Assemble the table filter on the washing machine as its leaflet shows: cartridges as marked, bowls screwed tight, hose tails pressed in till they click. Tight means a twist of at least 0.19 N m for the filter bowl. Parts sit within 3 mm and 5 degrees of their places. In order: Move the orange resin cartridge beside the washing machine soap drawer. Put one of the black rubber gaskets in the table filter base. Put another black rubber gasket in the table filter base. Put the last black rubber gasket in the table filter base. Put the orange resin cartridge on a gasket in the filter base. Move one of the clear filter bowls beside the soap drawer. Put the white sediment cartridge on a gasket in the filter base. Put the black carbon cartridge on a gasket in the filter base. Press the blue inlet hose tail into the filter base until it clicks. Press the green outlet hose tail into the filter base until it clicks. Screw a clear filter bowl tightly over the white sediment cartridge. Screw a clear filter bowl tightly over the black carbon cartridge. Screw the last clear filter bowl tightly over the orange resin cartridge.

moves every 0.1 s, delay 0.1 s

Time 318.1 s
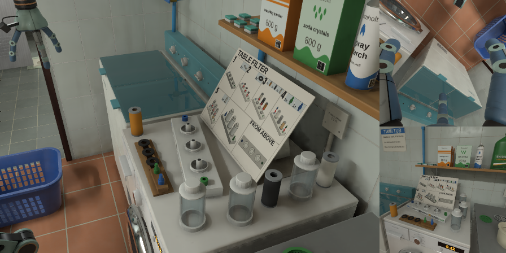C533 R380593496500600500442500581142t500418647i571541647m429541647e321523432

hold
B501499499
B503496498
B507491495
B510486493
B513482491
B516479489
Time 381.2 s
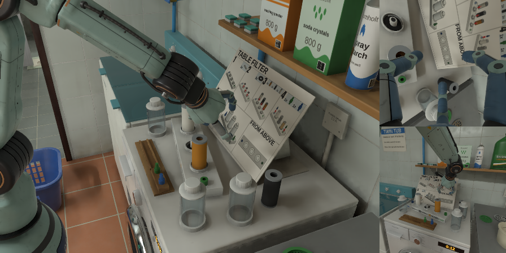C533 R522613430544575549588473461074t500455647i539523646m461522647e417526400

R535505465492509509500t500503500i498498500m503499500
R532510472492508507500t500506499i493495499m507496498
R527514479492508506500t500500501i501500501m499500501
R524518485493508506500m498501501
R521522490493507505500
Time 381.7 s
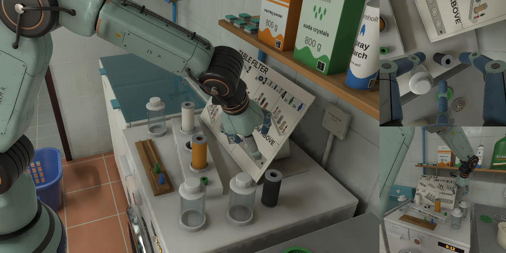C533 R539617411537587532585481451063t500460646i534519646m467520646e434533398

R518526494494506505500i501501500m499501500
R516528498494506504500
R513528500495506503500
R510525503496504502500
R506514502497502501500
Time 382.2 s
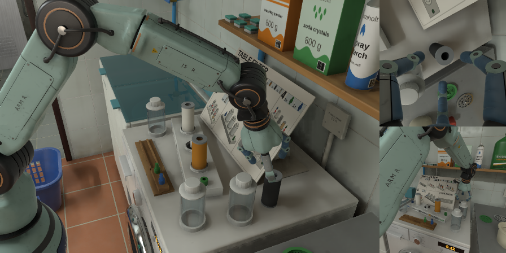C533 R548631408532593518581483444068t500458647i536521647m464521647e447542399

R502505501
hold
hold
R503509502
R505519504
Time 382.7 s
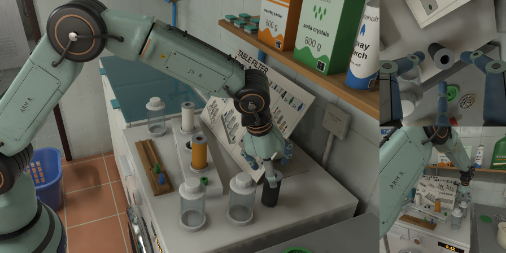C533 R550635408531594515580482443068t500458647i536521647m464521647e450544400

R506522504
R506519503
R504511502
R501503501
hold
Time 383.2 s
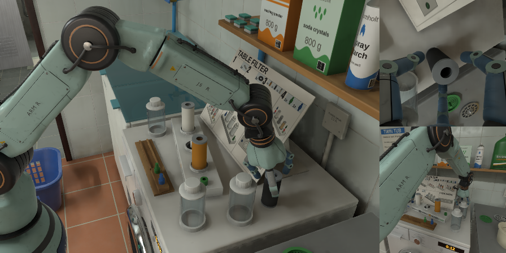C533 R553644410531594515580483443068t500458647i536521647m464521647e455548400

Rt500506500i496498500m505497500
hold
Rt500506500i496498500
Rt500506500i496497500m505497500
Rt500506500i496497500m505497500
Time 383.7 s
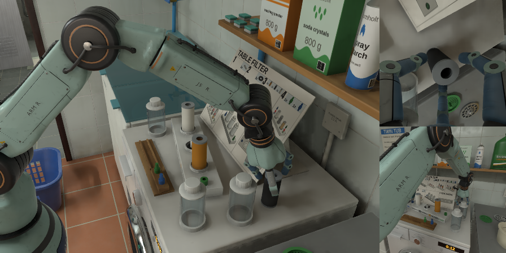C533 R553644410531594515580482443058t500463647i533519647m468519647e455548400

Rt500506500i496497500m505497500
Rt500506500i495498500m505497500
Rt500506500i495498500m505497500
Rt500506500i495498500m505497500
Rt500501499i499499500m501499499
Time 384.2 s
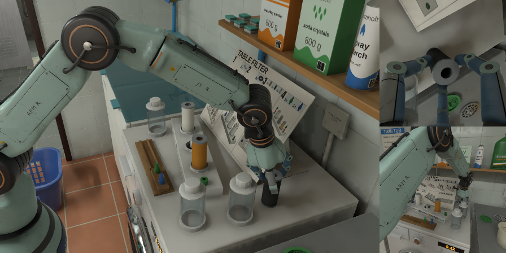C533 R553644410531594515580482443043t500472647i527515647m474515647e455548400

Rt500507497i493496497m508495496
Rt500513495i485491494m516490493
Rt500517493i480489491m521487490
hold
Rt500514494i485491493m517489492
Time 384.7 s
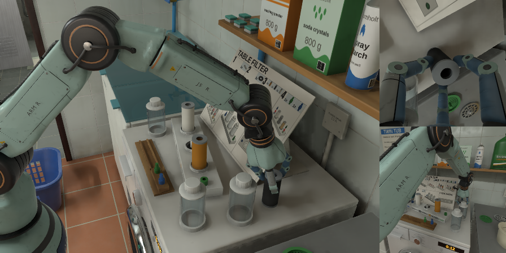C533 R553644410531594515580483443038t500474647i524514646m476515646e455548400

Rt500511496i489493495m514491494
hold
R500497500
R498484502i488493495
R495470505
R486465513
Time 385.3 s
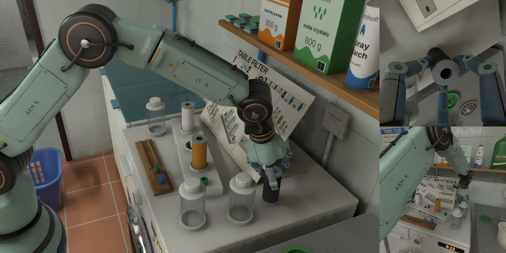C533 R552639411531594515580482443039t500474647i524514646m476515646e453547400

R477467522500500501500t500513495i486492494m516489493
R470474530t500515494i484491493m518488492
R467482534t500516493i482490492m519487490
R466489535500500501500
R465493535i483490493
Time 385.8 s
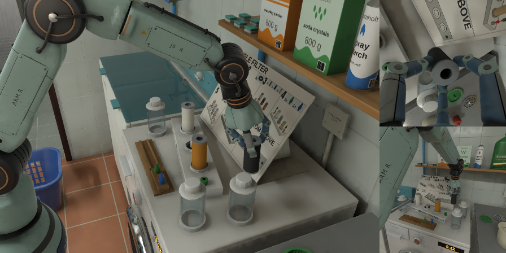C533 R536625427531594514580483442038t500475646i524514646m476514646e437535405

R464496536500500502500
R463497536
R464499535500500501500
R464501536
R464502535500500501500
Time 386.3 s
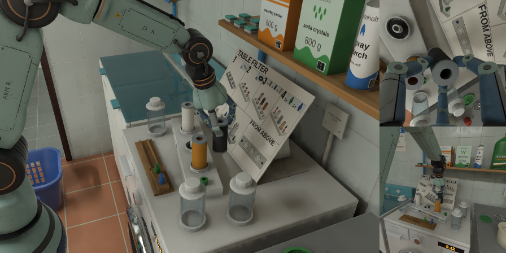C533 R518624445530594514580483442038t500475646i523514646m476514646e426530407

R464501535
R470501530500500501500
R476500524
R486500514
R495500505
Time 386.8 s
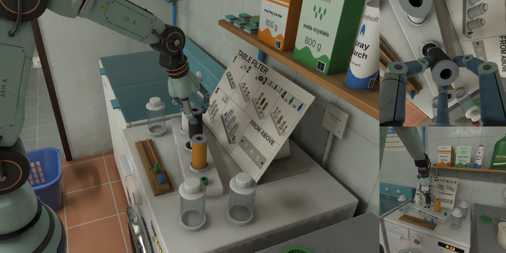C533 R502625461529595513580483442038t500475646i523514646m476514646e419528409

hold
hold
R500505500500500502500
R499510500500500504500
R499514500
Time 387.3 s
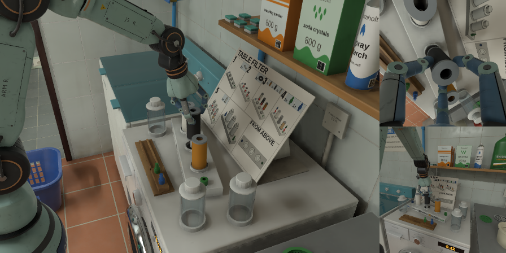C533 R501626462527595513580486442038t500475646i523514646m476514646e419528409

R500515500
R500514500
R499513499
R499508500
R500502500
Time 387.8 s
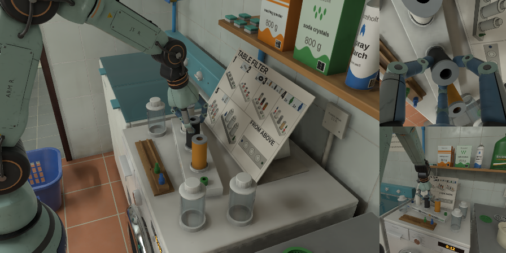C533 R501634462525596513580487442038t500475646i523514646m476514646e423530411

R500500500
hold
Rt500512495i488492495m515490493
Rt500504499i496497499m505496499
Rt500499500i501501500m499500500
Rt500497500i502502500m497502500
Rt500496500i504503500m496502500
Rt500484499i513507500m488507499
Rt500487500m490505500
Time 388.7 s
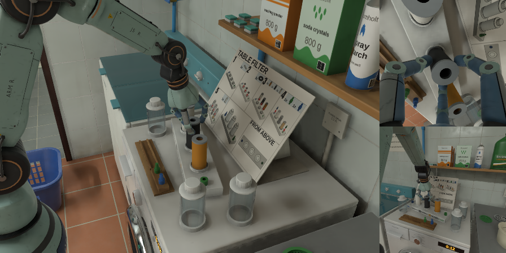C533 R501634462525596513581487442047t500470647i527516646m472516647e423530411

Ri507503500m494504500
Rm498501500
hold
R499498500
R496486498499498500500
R492474494499496500500t500503500i497499500m503498500
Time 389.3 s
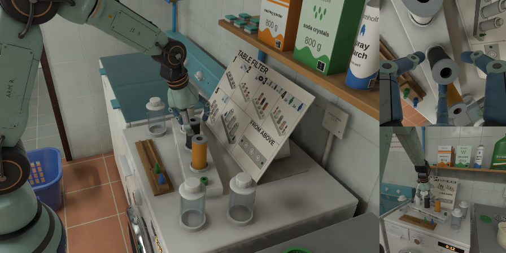C533 R501634462525596513581487442068t500458647i537521646m464521647e423530411

R490472482498488500500t500505499i495497499m505497499
R492479470496479500500t500505500i496498500m504498500
R496491461495473500500t500505500i496498500m504498500
R498501458495471501500t500510501i492496501m508495501
R498506460494469500500t500512500i491495501m510494500
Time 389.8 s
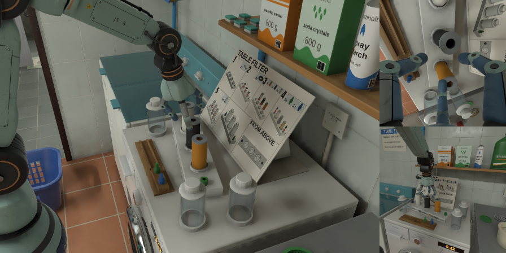C533 R497623450522596515594484469058t500464647i532519646m468519646e413525404

R496508463494468500500t500505500i491494500m509495500
R491511468495468500500t500505500i496497500m505497500
R488514475495469500500t500502499i498499499m501499499
R483519483494469500500t500508498i493496497m507496497
R480521490494469500500t500503499i496498499m504498499
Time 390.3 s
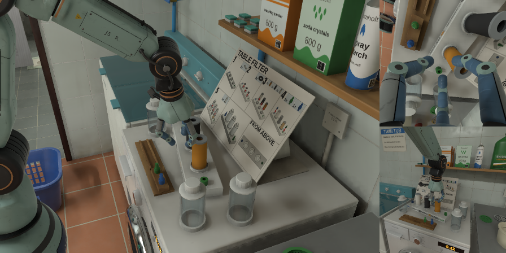C533 R492628431512598517594483529035t500475647i523513646m478513647e411525401

R481521493493469500500t500506498i492495497m508495497
R484519494493469500500t500497501i502501502m497502502
R488516495494469500500m496502502
R490514495494469500500
R492513495494469500500
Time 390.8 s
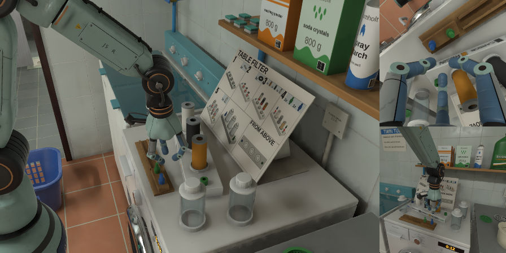C533 R482639426504600509557490582030t500477646i519511646m480511646e413525402

R492513495495469500500
R493512495495470501500
R494510495495472501500
R496506497497482501500
hold
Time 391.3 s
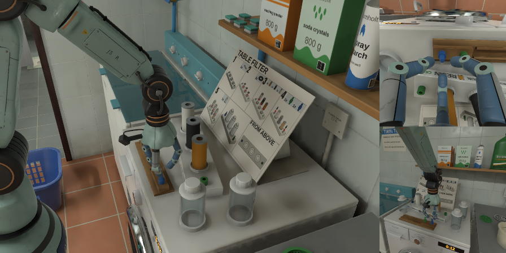C533 R478646423500600501505499600031t500476646i520512647m479512647e416526403

hold
hold
R501510500
R501521500
R501524500
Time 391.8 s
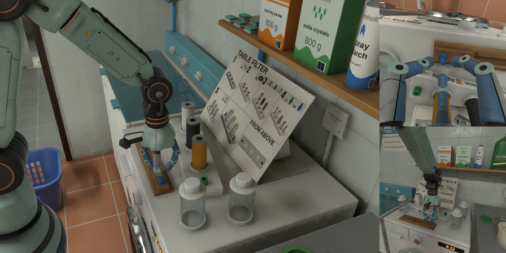C533 R478649423499600500503500600032t500476646i520512647m479512647e419527404

R500520501500500499500
R500511501
R500504500
hold
Rt500504500i495498500m504498500
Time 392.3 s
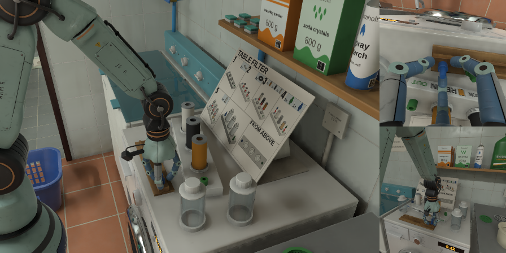C533 R478656423500600500503500600032t500476646i520512647m479512647e423529406

hold
Rt500505500i495497500m505498500
Rt500505500i495497500m505497500
Rt500504500i495497500m504497500
Rt500505500i495497500m505497500
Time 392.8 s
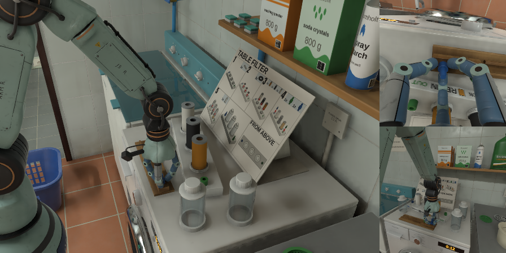C533 R478656423500600500503500600018t500483646i514508647m485509647e423529406

Rt500505500i495497500m505497500
Rt500503498i495497497m505497497
Rt500510495i486492491m514492491
Rt500516490i478487484m522487484
Rt500518490i476487483m524487484
